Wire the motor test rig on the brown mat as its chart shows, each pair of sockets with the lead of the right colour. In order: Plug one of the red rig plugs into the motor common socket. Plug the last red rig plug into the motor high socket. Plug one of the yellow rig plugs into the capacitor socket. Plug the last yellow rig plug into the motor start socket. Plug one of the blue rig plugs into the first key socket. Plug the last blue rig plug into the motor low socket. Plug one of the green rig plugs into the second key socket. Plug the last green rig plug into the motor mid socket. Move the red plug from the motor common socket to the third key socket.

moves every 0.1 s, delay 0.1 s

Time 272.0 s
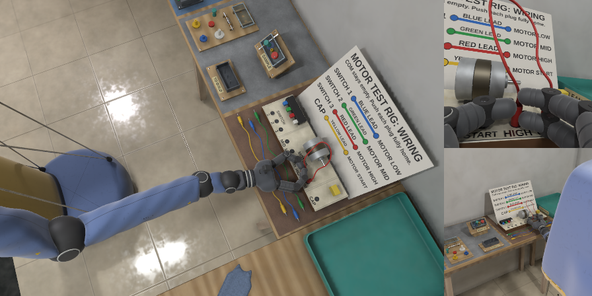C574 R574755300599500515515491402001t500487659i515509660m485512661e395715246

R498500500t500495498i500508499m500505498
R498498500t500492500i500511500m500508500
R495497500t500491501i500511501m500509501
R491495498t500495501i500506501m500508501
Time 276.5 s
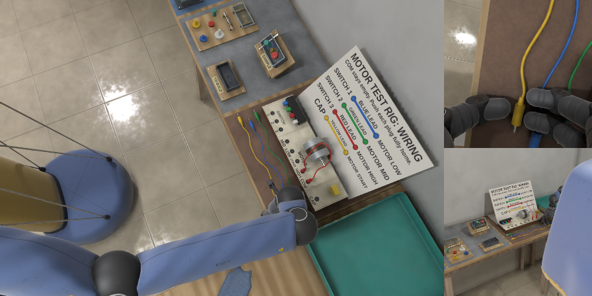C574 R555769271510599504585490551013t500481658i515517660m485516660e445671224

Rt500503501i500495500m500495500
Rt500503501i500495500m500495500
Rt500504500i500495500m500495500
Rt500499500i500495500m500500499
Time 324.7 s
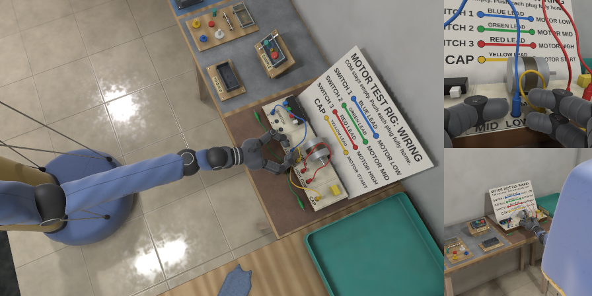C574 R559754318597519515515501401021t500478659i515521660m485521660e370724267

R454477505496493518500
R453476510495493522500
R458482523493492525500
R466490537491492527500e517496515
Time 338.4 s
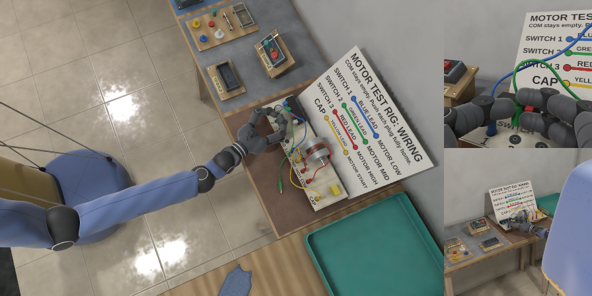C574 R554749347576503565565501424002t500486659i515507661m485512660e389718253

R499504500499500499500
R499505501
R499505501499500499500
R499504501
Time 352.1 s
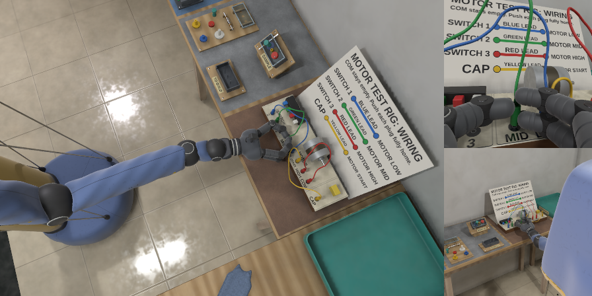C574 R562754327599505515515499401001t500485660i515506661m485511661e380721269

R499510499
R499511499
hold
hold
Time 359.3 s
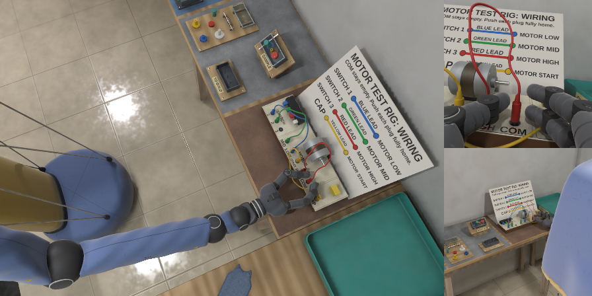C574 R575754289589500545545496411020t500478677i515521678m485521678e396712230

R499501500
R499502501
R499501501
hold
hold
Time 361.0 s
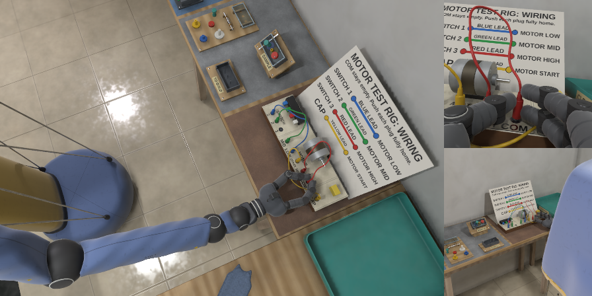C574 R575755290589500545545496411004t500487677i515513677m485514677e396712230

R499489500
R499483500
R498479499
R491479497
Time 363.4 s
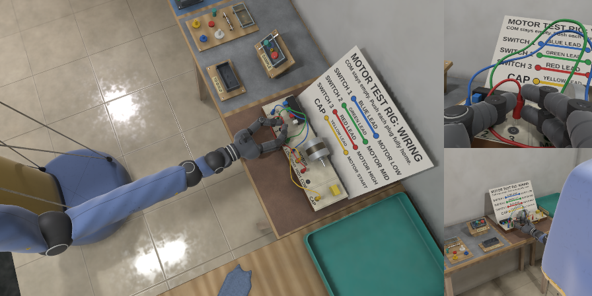C574 R554750338588498548548492412004t500487677i515513676m485514677e383720249

R499497500
hold
hold
R499500501498500502500
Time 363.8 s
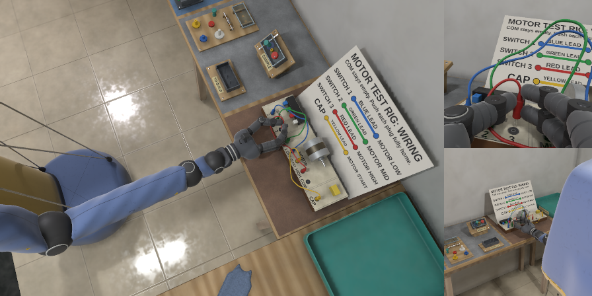C574 R554750338588498548548492412004t500487677i515513676m485514677e383720249

R499502502497500503500
R499503502498500503500
R499503502499500502500
R499503501499500501500
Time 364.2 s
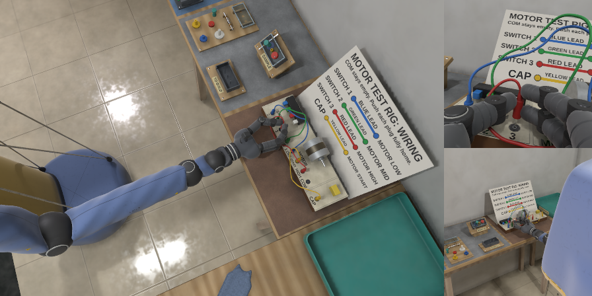C574 R555752338588503548548492413004t500487677i515513676m485514677e384720249

R499502501
R499501501
hold
hold
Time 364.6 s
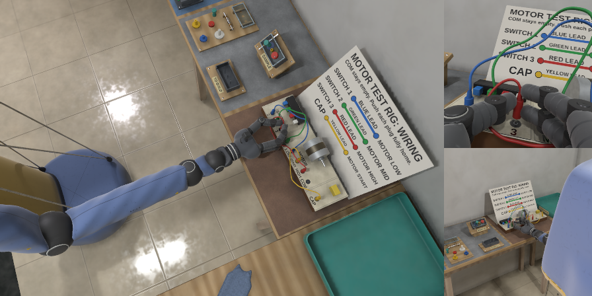C574 R555753339588504548548491413004t500487677i515513676m485514677e384720249

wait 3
R498503500
R498506500
R499509501
R500510501
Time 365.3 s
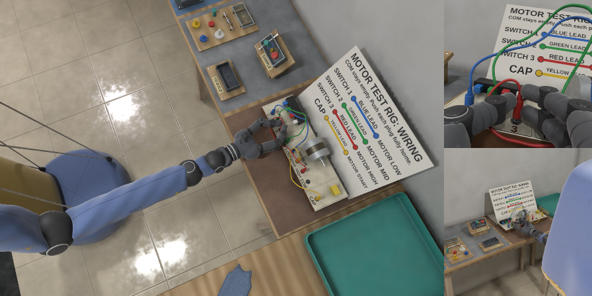C574 R554754338588503548548491413004t500487677i515513676m485514677e384720250

R499510500
R499509500
R499503501
R499501501
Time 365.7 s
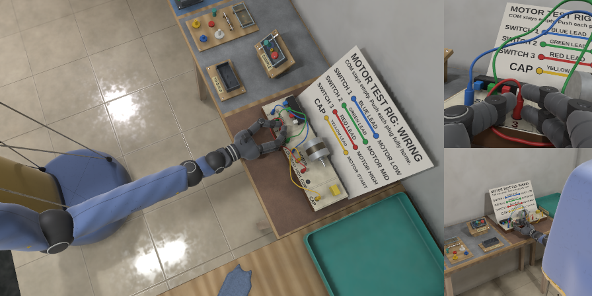C574 R555756338588503548548491413004t500487676i515513676m485514677e385720251

R499500501
hold
hold
Rt500493500i500509500m500507500
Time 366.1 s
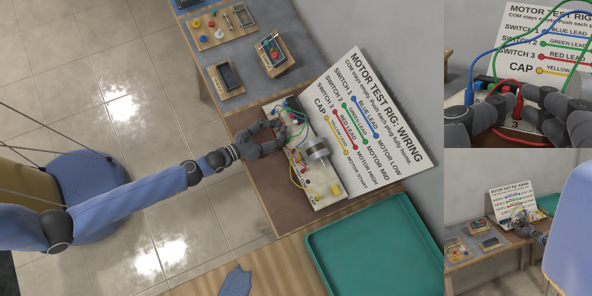C574 R555756339588504548548491413004t500487676i515513676m485514677e384720250

Rt500489500i500507499m500508500
Rt500489499i500507498m500508499
Rt500488500i500504500m500508500
Rt500490502i500501501
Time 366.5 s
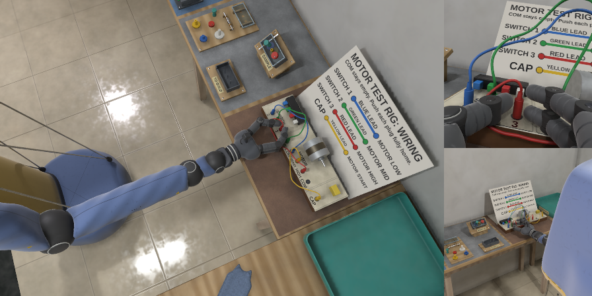C574 R555756339588504548548491413015t500482674i515520675m485519675e384720250

Rt500493505i500499502m500506503
hold
hold
Rt500503501m500495500
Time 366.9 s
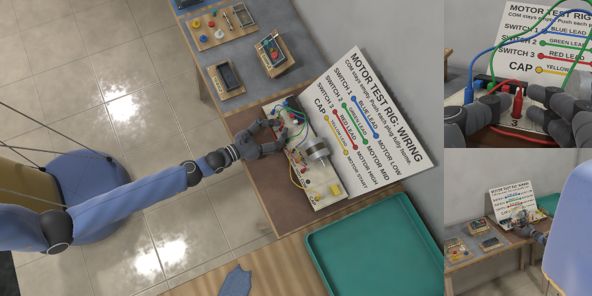C574 R554756338588504548548491413018t500481677i515520677m485522677e384720250

Rt500506499i500499499m500491499
Rt500508498m500489498
Rm500488497
R498499500t500501499
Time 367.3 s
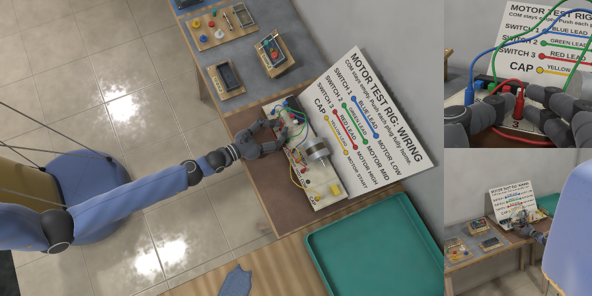C574 R555756339588504548548491413009t500486676i515519676m485517677e384720251

R493499497t500498500m500493497
R486499494t500495500m500495497
R480498490t500495500m500498497
R477497488t500497500m500504499
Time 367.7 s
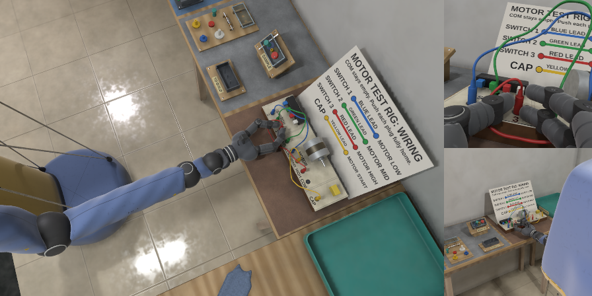C574 R550756336588504548548491413011t500482676i515519676m485512674e380721247

R477498488t500500501m500510502e483504483
R481497490i500500501m500509504
R489497494m500504503
R495499498i500500502m500499502
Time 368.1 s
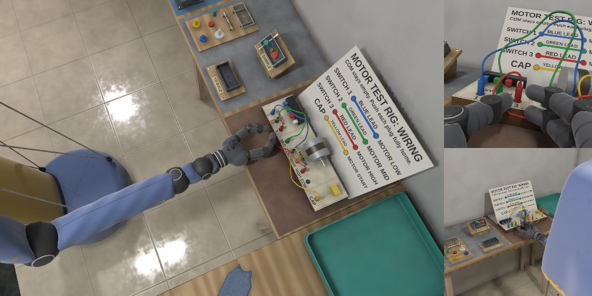C574 R543755332588504548548491413016t500482677i515519677m485521677e374722242

hold
hold
R490493495t500489501i500513501m500513501
R479488489t500463500i500534500m500534500
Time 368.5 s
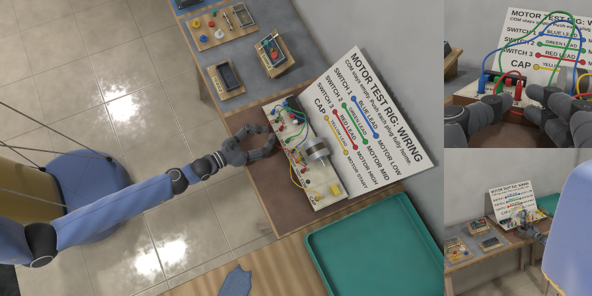C574 R542755331588504548548491413019t500480677i515521678m485521679e371723241

R466482481499500502500t500464500i500532500m500532500
R460475477498500504500t500471499i500527499m500526499
R459469476495501508500t500487499e465497461
R462465477493502512500t500494499m500507499e473494462
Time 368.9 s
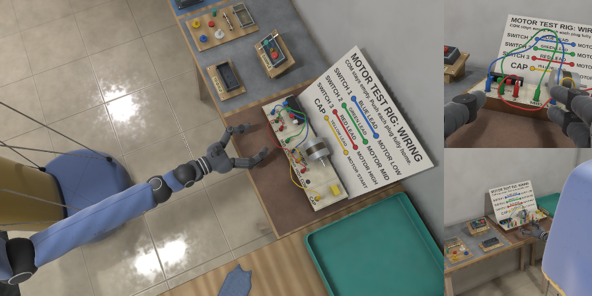C574 R528747324588510547548491413088t500444677i515554679m485554679e360723231

R464463477492503516500e480492464
R465464478491503517500
R471470482492502514500
R479478486494501511500
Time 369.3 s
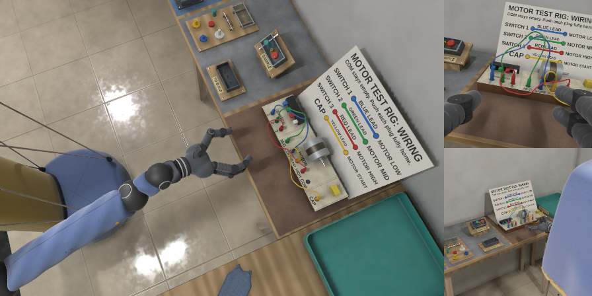C574 R512732313584536541547492412096t500440677i515558678m485558678e349720214

R488488493
R496495499499500502500
hold
hold
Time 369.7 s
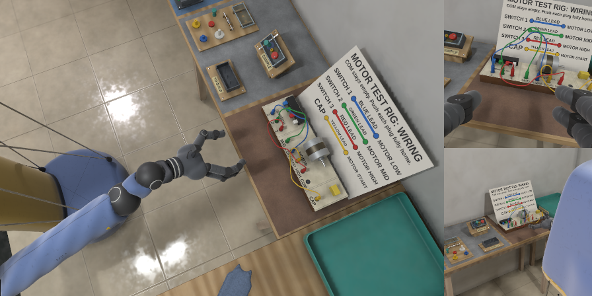C574 R509730311582542539547492412096t500440677i515558678m485558678e349719212

hold
hold
hold
hold
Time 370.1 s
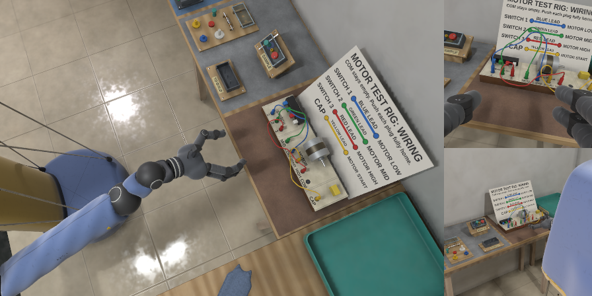C574 R509730311582542539547492412096t500440677i515558678m485558678e349719212

hold
hold
hold
hold
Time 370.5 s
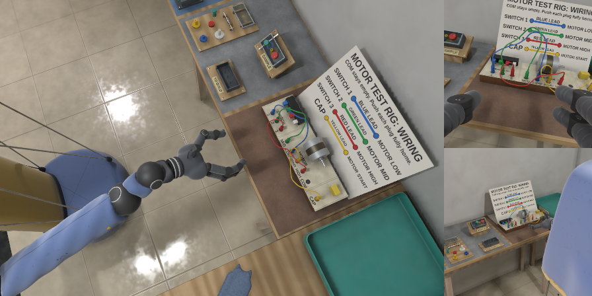C574 R509730311582542539547492412096t500440677i515558678m485558678e349719212

done
